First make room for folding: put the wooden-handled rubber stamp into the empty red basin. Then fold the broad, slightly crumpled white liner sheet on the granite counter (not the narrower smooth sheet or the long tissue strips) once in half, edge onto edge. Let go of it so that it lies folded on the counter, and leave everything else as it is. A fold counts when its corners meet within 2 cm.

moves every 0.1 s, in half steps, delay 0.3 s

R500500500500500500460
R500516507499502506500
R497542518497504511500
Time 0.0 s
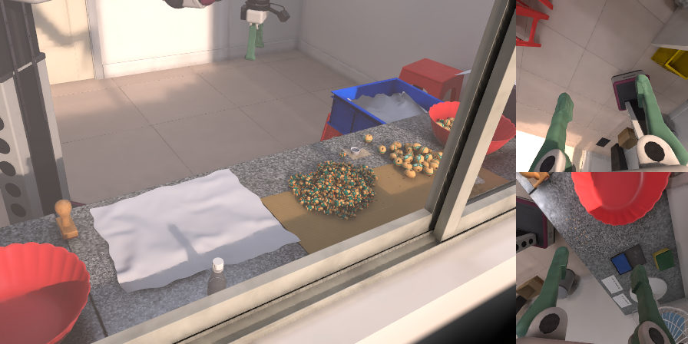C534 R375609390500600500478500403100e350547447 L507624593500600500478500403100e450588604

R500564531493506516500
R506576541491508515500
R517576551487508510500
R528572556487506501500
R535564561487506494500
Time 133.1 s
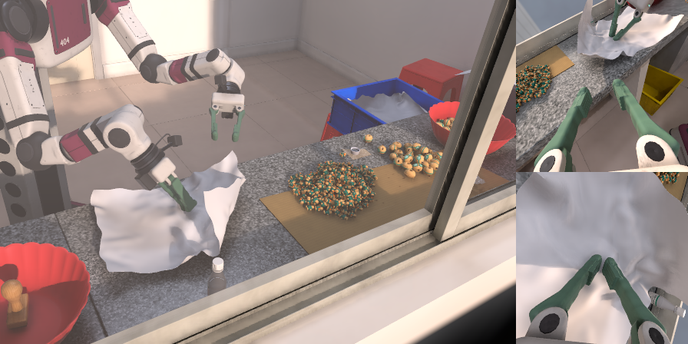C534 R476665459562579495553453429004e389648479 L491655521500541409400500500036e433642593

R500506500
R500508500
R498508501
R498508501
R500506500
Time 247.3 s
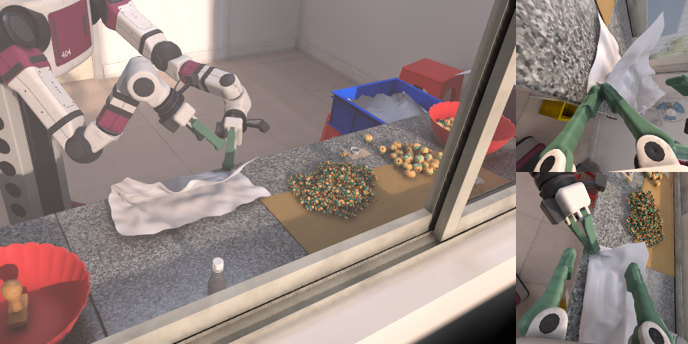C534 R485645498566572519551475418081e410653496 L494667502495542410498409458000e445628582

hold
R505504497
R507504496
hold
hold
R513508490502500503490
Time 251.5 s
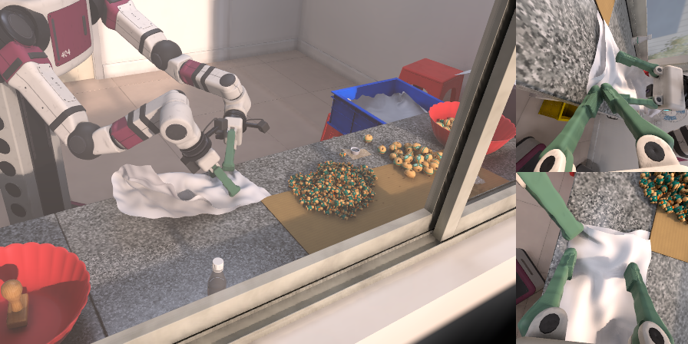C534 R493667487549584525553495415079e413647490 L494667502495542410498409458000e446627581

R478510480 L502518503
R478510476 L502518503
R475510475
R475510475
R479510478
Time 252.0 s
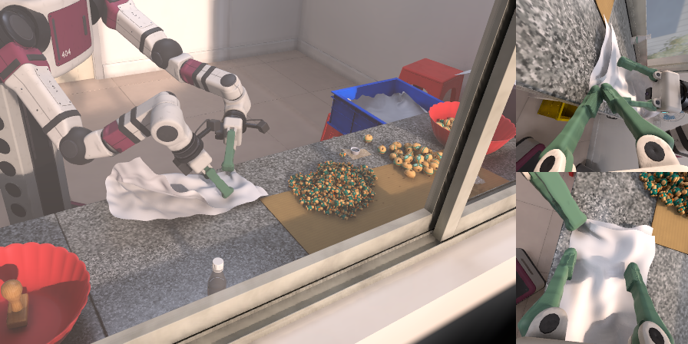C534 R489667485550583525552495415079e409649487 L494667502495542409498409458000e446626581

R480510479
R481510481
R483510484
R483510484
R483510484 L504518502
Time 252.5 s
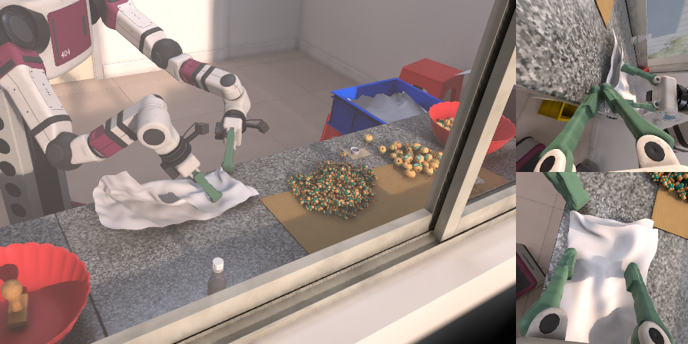C534 R483667480549583525552495415079e403650481 L494667502495542409498409458000e446626581

R485510483 L505518504
R486510485
R493510488
hold
hold
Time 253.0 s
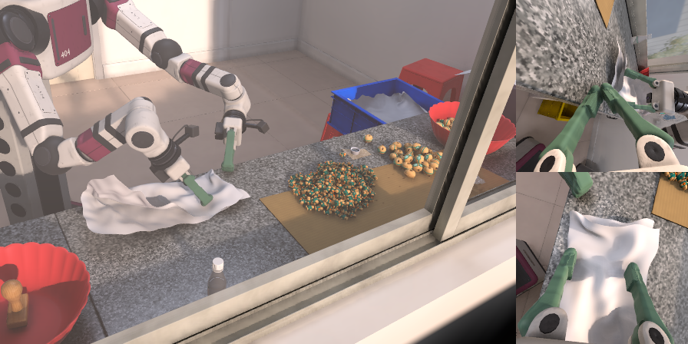C534 R478667477549583525553495415079e398650477 L494667502495542409498409458000e446626581

hold
R502510496 L504518502
hold
L503512508501500502510
R502512496502500503500 L501504516497498502508
L500496526492498503514
L499492529488500500500
R506510501500500500500 L499494529487500501518
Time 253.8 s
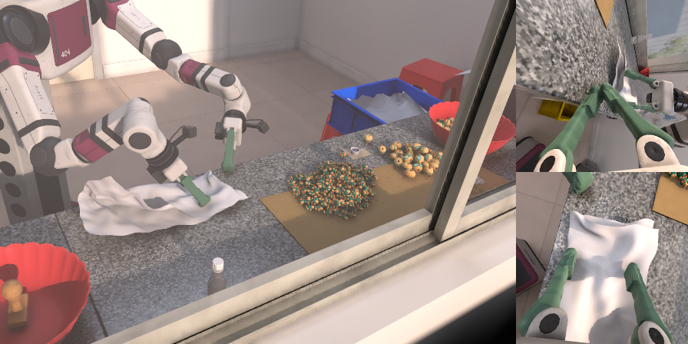C534 R478668476548584526553496415079e398649476 L494667503495541409498409459000e444632583

R515510505500498500500 L499494529485502502500
R523510511500496500500 L500494531484502501522
R528510515498494501500 L500496531484502501500
R527510516497492499500 L500498523488502503500
R527510516499492498500 L502498511494502501500
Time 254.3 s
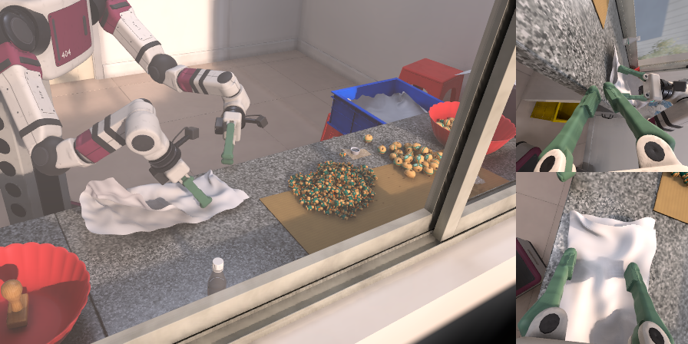C534 R479668477547584528554498416079e401648477 L493665511495530405499405470013e441642591

R527510514499494498500
R528510515497494499500
R528510518497492499500
R528510518497492499500
R522510512497494499500
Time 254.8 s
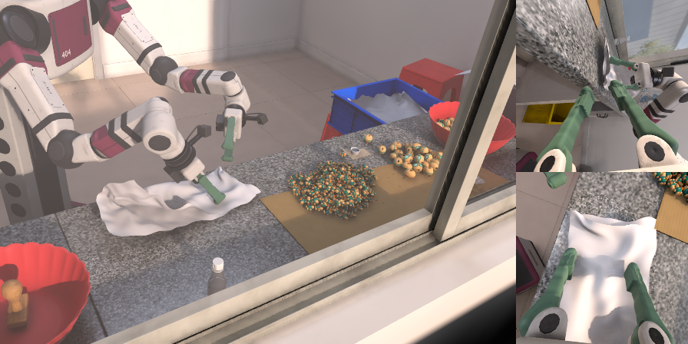C534 R486668481544584532560499420079e409646482 L493664515493524403499403476028e441644594

hold
hold
R503510501
hold
hold
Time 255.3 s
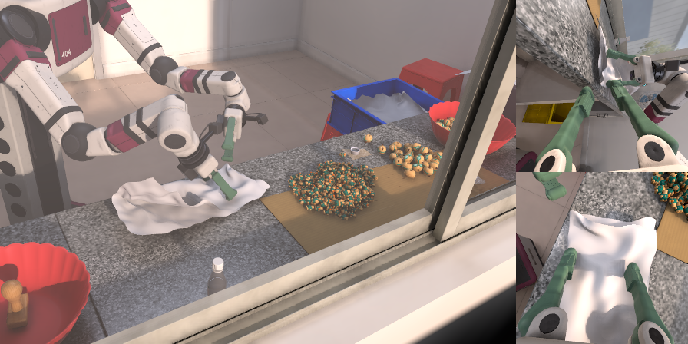C534 R491668484542584534565499424079e413643484 L493664515493524403499403476028e441644594

hold
L503506498
hold
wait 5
L502496492500498500500
L500492486502496499500
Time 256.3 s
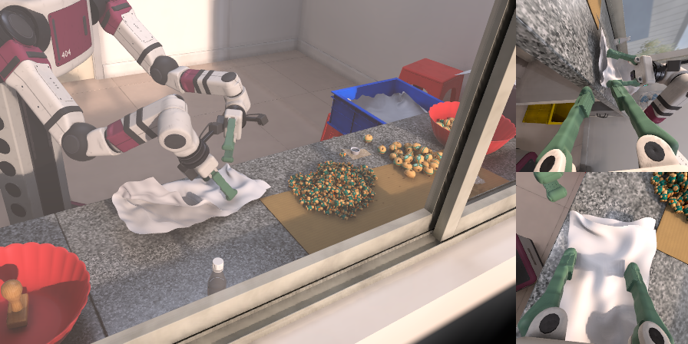C534 R491668484542584534564498424079e413643484 L493664515493524403499403476028e441643594

L500494481
L500498477500498500500
L500502477500498500500
L500504477
L501502476500498500500
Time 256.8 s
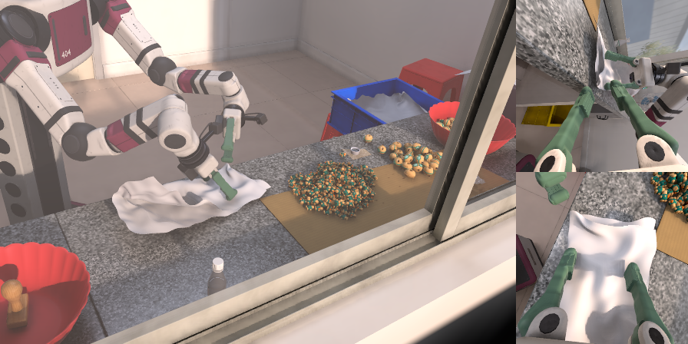C534 R491668484542584534564498424079e413643484 L493663511495524403499403476028e440643591

L501502476
L501502478
L501502478
L501502476
L501502476
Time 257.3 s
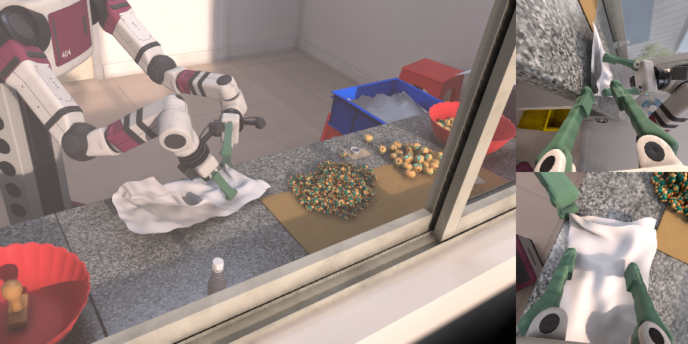C534 R491668484542584534564498423079e413643484 L492663505497524403499403476028e440640588

hold
L502502496
hold
hold
hold
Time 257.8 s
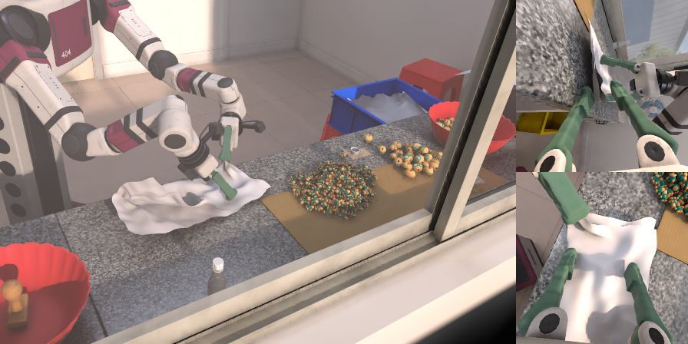C534 R491668484542584534564498423079e413643484 L492663500497524403499403476028e442636585

L502502492501500502500
L502504487503500501493
L502504487504500500500
L503508489506500501486
L502510492507500500500
L502514496509500499481
L502512499507500500500
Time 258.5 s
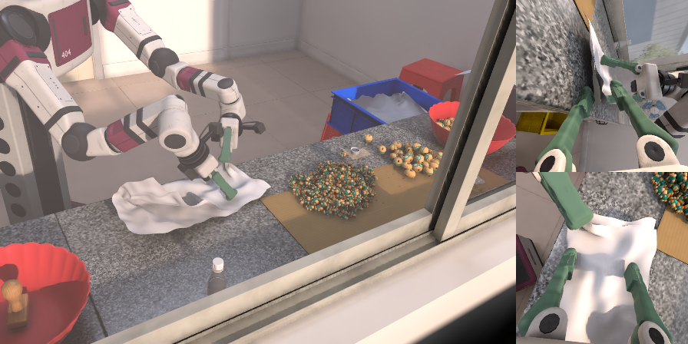C534 R491668484542584534564498423079e413643484 L492663498497526404499403474027e444631583

L502508499507500500492
L503510501509500499500
L503510501507500500495
L502506499506500501500
hold
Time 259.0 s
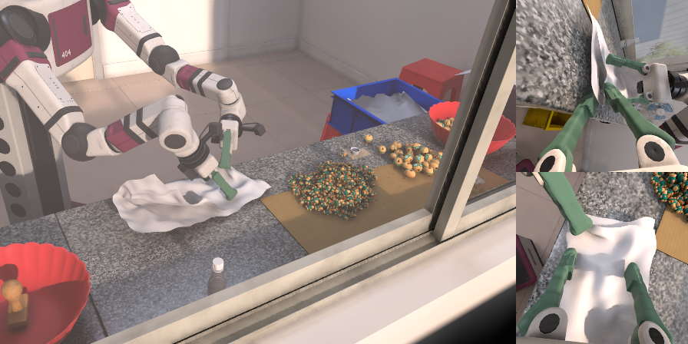C534 R491668484542584534564498423079e413643484 L492666498497533406498406467005e443630581

hold
hold
hold
hold
hold
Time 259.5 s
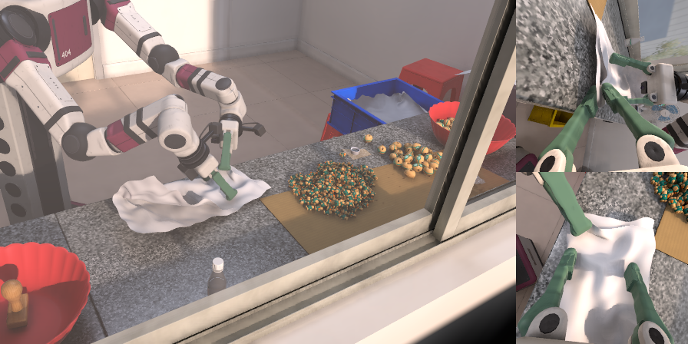C534 R491668484542584534564498424079e413643484 L492666498497536407499407464001e443630581

hold
hold
R498498497505500504500
R495488491511498510500
R487482482514494510500
R481480477514494510500
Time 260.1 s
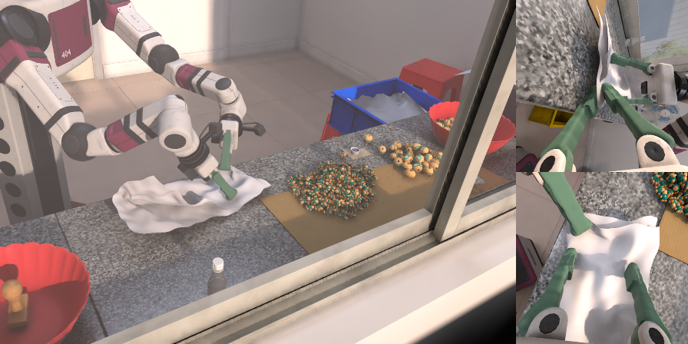C534 R491668484542584534564499423079e413643483 L492667498497536407499407464001e443630581

R478490476506494506500
R482500478496492498500 L501500502
R489512486490494492500
R496518493488498489500
R499520498487500487500
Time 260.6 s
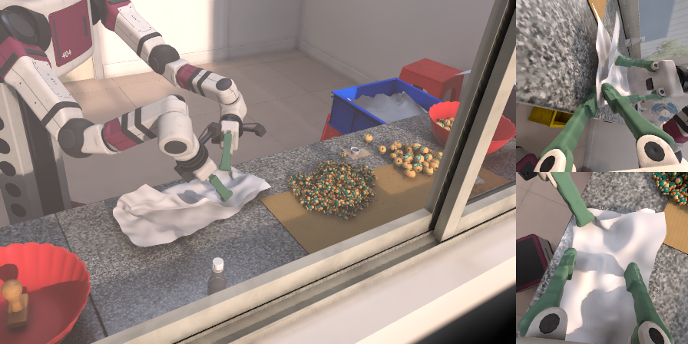C534 R487665479533583544568511427079e413637477 L492667498497536407499407464001e443629581

R499516498489500490500
R499504494500502500500
R494492490511502510500
R486484481514500515500
R478480476513500513500
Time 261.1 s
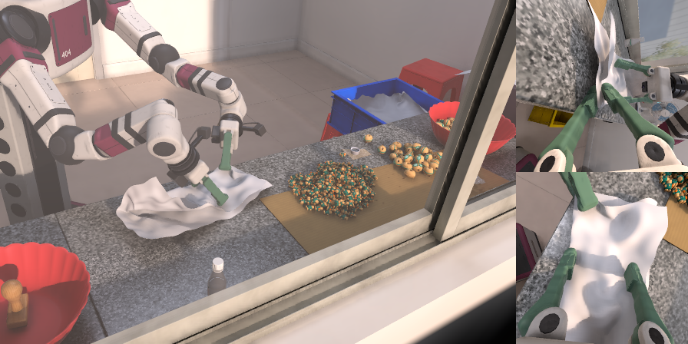C534 R485667478540584537570498428079e409642477 L492666498497536407499407464001e443629581

R477488474506500506500 L498500501
R479502478499500498500
R488514484492500491500
R496518493487500487500
R499520498485500488500
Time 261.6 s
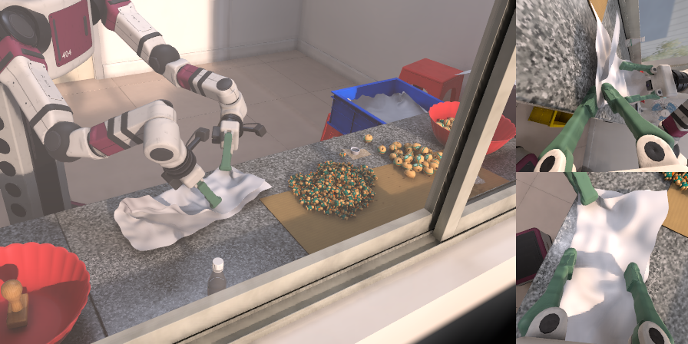C534 R481664472533584544569511428079e407637471 L493667498497536407499407464001e443630581

R500520500486500490500
hold
R502514496496500498500
hold
hold
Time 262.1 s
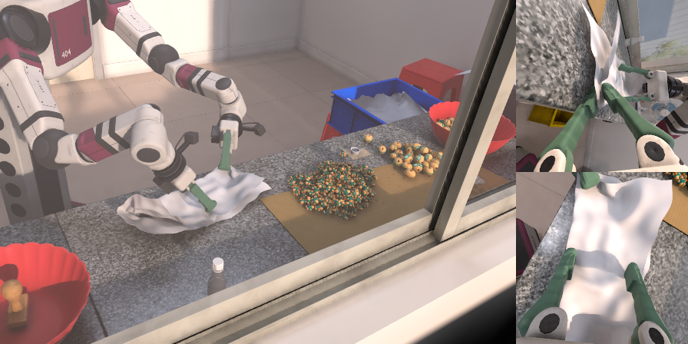C534 R479667471541584536569497428079e402642471 L492666498497536407499407464001e443630581

hold
hold
hold
R501510497
hold
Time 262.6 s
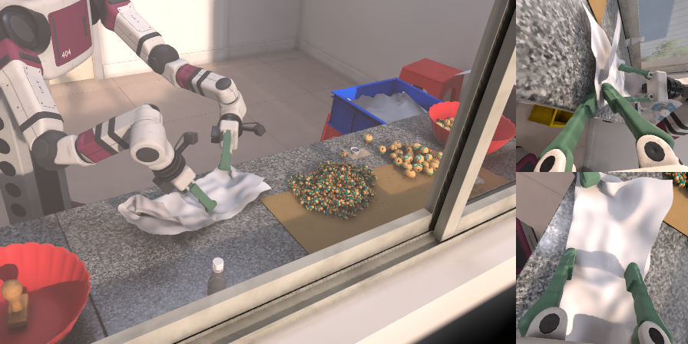C534 R479668471541584535569496428079e402642472 L492667498497536407499407464001e443630581

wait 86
R497500492507500507500
R493490488513500513500
R486482481514500515500 L502502499
R476480477510500513500
R474490474
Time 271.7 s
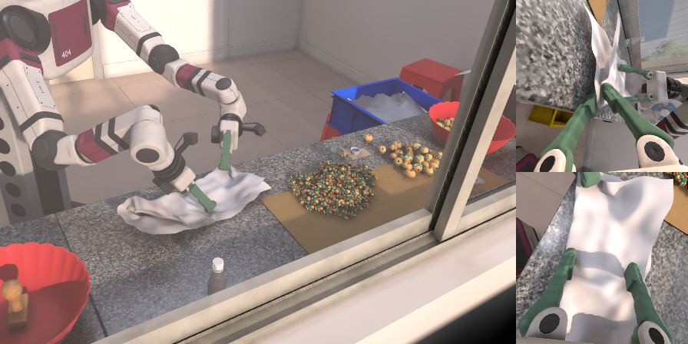C534 R479667470538584539569502428079e403639470 L492667498497536407499407464001e443630581

R478502476497498499500
R486514485491498494500
R496520493485500488500
R501518497484500486500
R500516500489500490500
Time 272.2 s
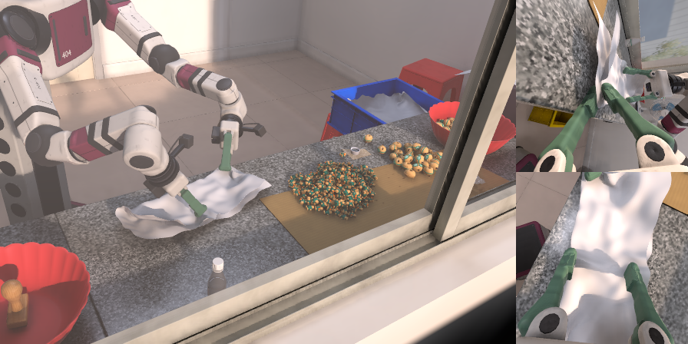C534 R473665464533584542569509428079e400637465 L493667498497536407499407464001e443629581

R496502498501500502500
R490490492512500511500
R485484483516500514500
R476480477513500513500
R475490475
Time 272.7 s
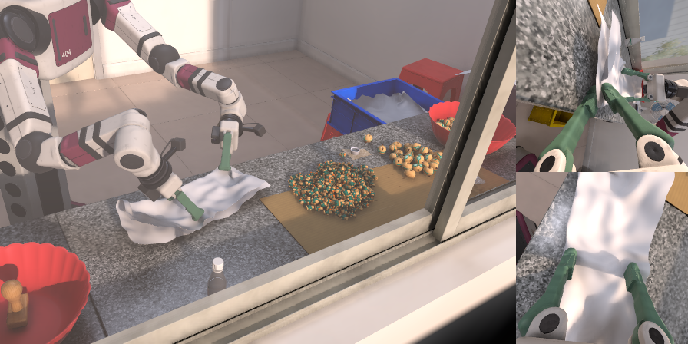C534 R473667463537585537569501428079e397638465 L492667498496536407499407464001e443629581

R479502478499500498500
R487512487492500491500
R497518495485500488500
R501518497484500486500
R501520497487500487500
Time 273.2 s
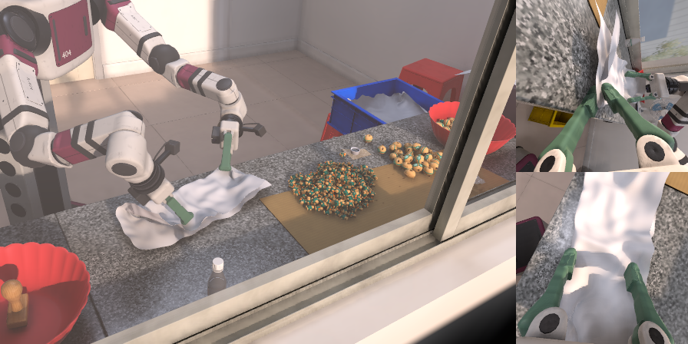C534 R467665458532584543569510428079e395634461 L493667498497536407499407464001e443629581

hold
hold
R503514498497500499500
hold
hold
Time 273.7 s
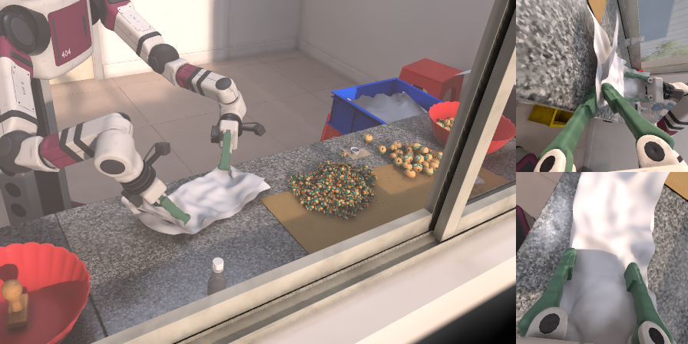C534 R466667457541585535569496428079e389638460 L492666498497536407499407464001e443629581

hold
hold
hold
hold
hold
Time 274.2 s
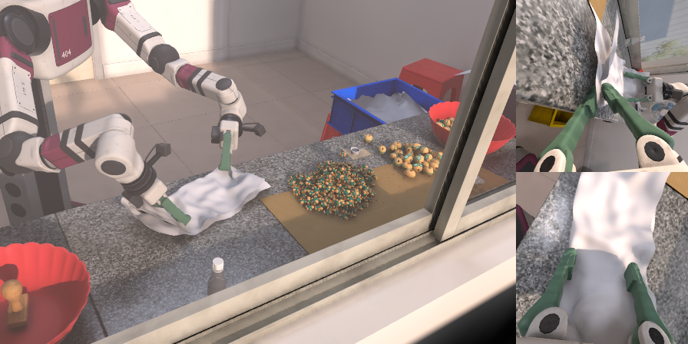C534 R467668457540585534569496428079e389638461 L492667498497536407499407464001e443629581

hold
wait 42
R499498494506500506500
R494486490513500513500
R485476483512500516500
R477476479508500514500
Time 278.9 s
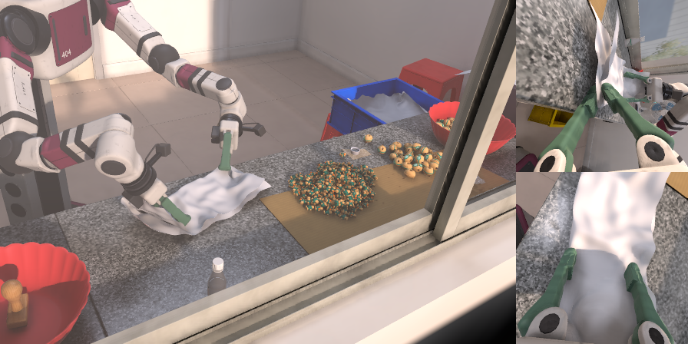C534 R466668457540585535569497428079e390637460 L492667498497536407499407464001e443629581

R476488477503500508500
R480502479497500502500
R489516486490500495500
R496526493485500488500
R499524498487500487500
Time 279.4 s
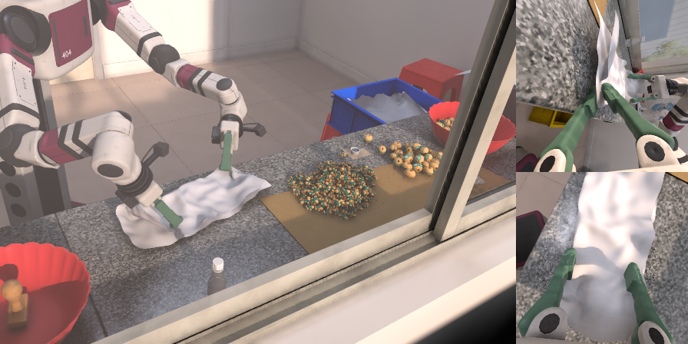C534 R462663452531586541569510428079e391631457 L493667498497536407499407464001e443629581

R500518500489500490500
R500504496500500500500
R495488491512500511500
R486478485514500515500
R480476479512500511500
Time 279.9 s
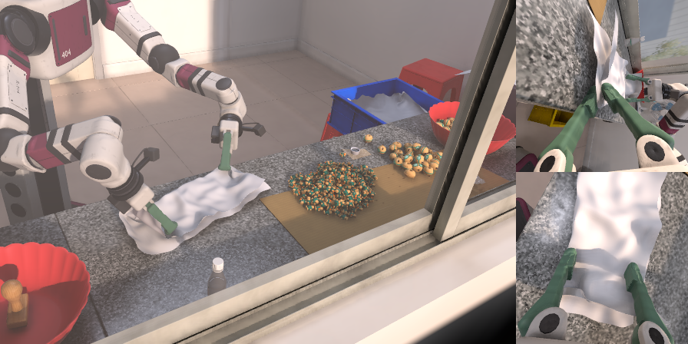C534 R460667451537587533569497428079e385634457 L492667498497536407499407464001e443629581

R479488478
R481502481499500498500
R488516489490500492500
R495526496485500488500
R499524498487500487500
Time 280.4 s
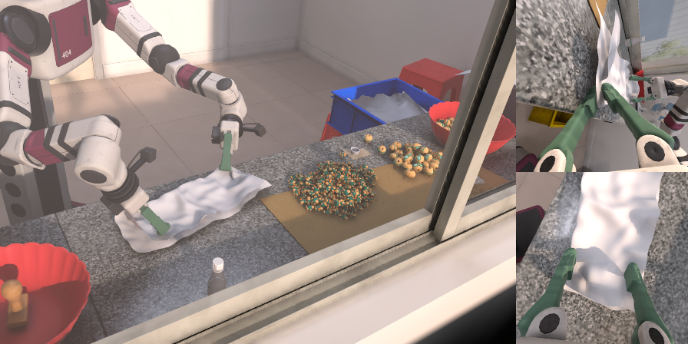C534 R456663446530586541569510428079e386628454 L493667498497536407499407464001e443629581

R501516497488500489500
R501514497
hold
hold
hold
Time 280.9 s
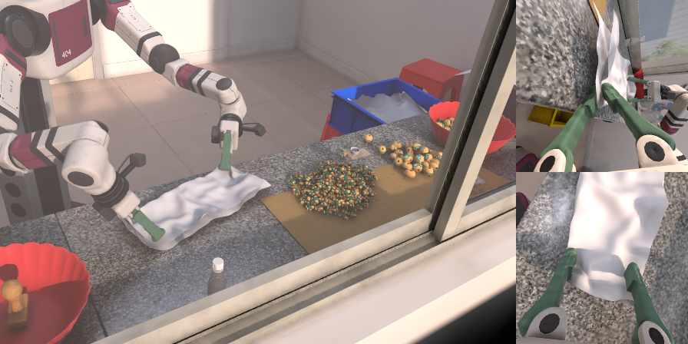C534 R455667445539587532569495428079e379632454 L492667498496536407499407464001e443629581

hold
hold
R502508499499500498500
hold
hold
R499500494501500502500
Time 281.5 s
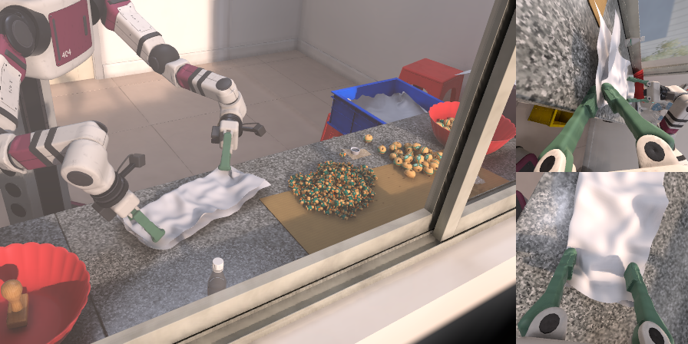C534 R455668445538587532569496428079e379632454 L492667498497536407499407464001e443629581

R494490490503500505500
R488484484504500507500
R481484481504500507500
R480492479
R482502483497500499500
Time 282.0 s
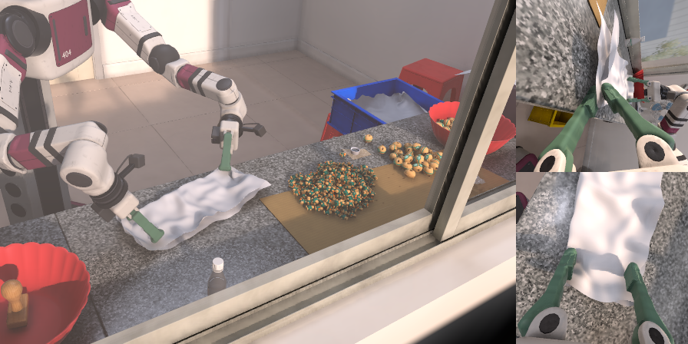C534 R454666443536587534569499428079e380629453 L493667498496536407499407464001e443629581

R488510489496500498500
R497514495495500496500
R501514497491500494500
R500514500489500490500
R500512500493500493500
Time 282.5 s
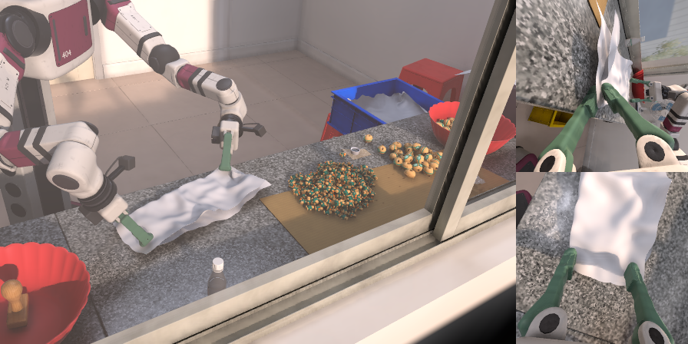C534 R450666439535587533569499428079e377628451 L492667498497536407499407464001e443629581

hold
hold
hold
R496486498493500493503
R491466494492500486500
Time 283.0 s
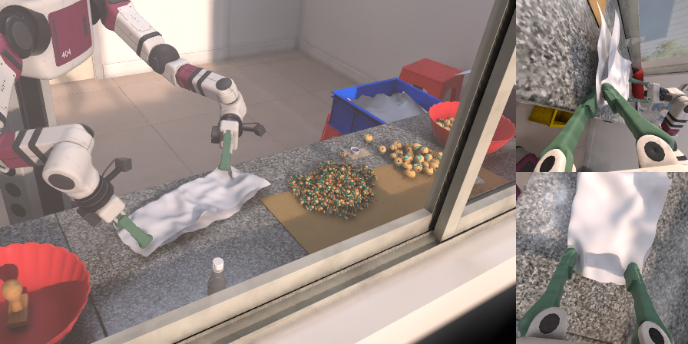C534 R450667439540587529569492428079e373628451 L492667498497536407499407464001e443629581

R484456489495498489500
R478458483500498493500
R474464476505500497500
R474472474507500500500
R485482483
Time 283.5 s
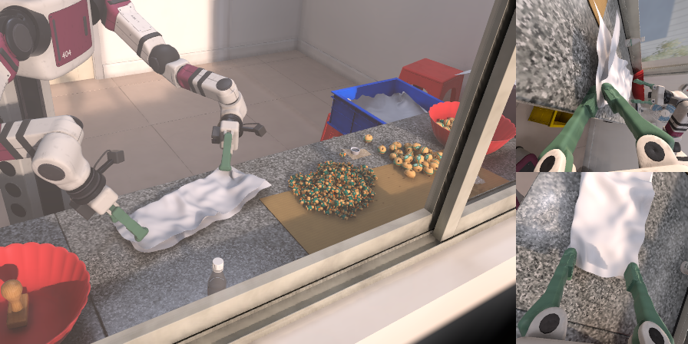C534 R447660437545585526569485429081e364619448 L493667498497536407499407464001e443629581

hold
R500500500
hold
hold
hold
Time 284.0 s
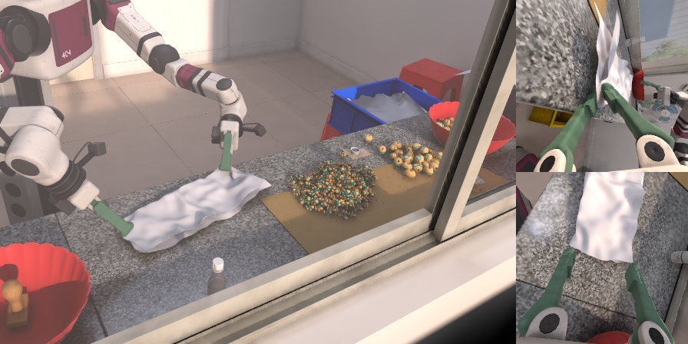C534 R443655433546584528569487428082e362613446 L493667498497536407499407464001e443629581

R498498501
R497498502
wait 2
R515498512502498496491
R531498523506498494482
R538504523509498495500
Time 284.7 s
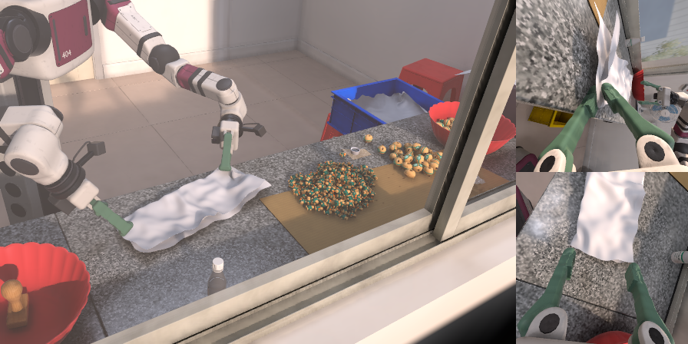C534 R442655433546584529569487428082e362613446 L493667498497536407499407464001e443629581

R538512519510498496475
R536520516510500496500
R529524513511500498500
R517516508
R507506503
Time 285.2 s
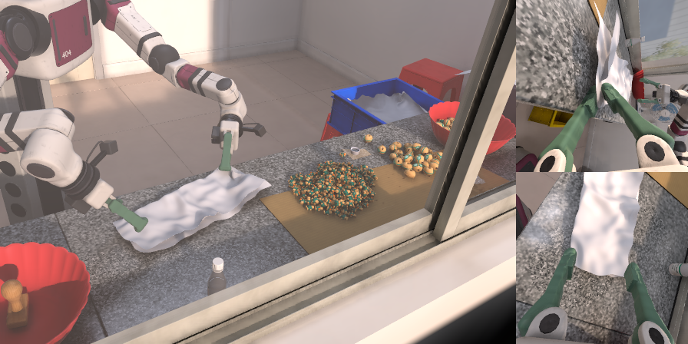C534 R450656437548581534569489429076e368619448 L493667498497536407499407464001e443630581

hold
hold
hold
hold
R504500491498500504495
R506500480494502509490
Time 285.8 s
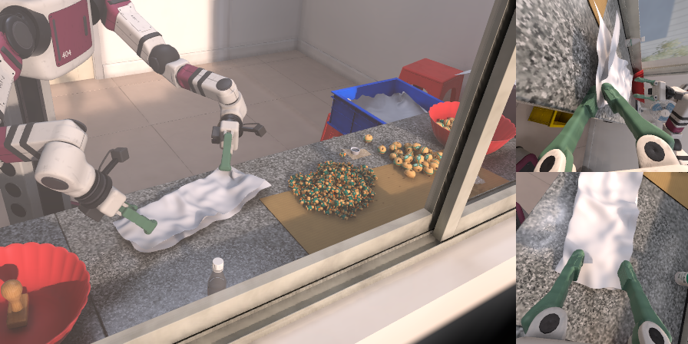C534 R454659439549578538569491428057e373624449 L493667498497536407499407464001e443629581

R510500478492504510500
R510500478492504510486
R507502477489504509500
R506508480486504508500
R507514484487504506500
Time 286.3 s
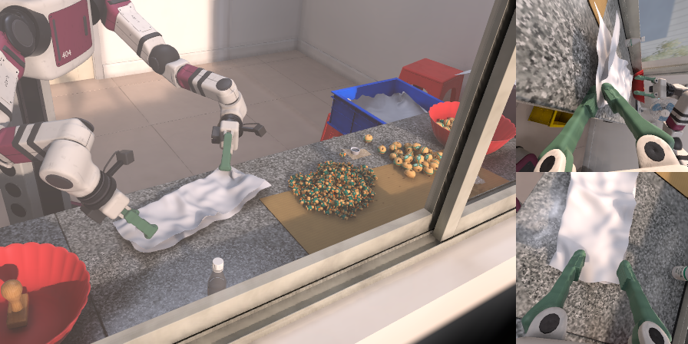C534 R456659434544583533568492427046e380624451 L493667498497536407499407464001e443630581

R506518487490504506500
R504522491496502509500
R502524496505500511500
R502524499510500513500
R500522500509500511500
